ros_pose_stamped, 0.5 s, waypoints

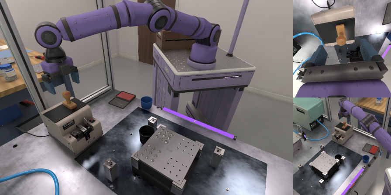R 591 -853 255, 0 0 -100, -72 70 0, 94. Camera 1199 -633 573, -81 15 -56, 18 98 1
pose: {position: {x: 0.5915, y: -0.8528, z: 0.2548}, orientation: {x: -0.390, y: 0.921, z: -0.002, w: 0.001}}
gripper: {position: 0.0940}

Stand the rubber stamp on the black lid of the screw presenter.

pose: {position: {x: 0.5813, y: -0.8031, z: 0.3194}, orientation: {x: -0.391, y: 0.921, z: -0.001, w: 0.001}}
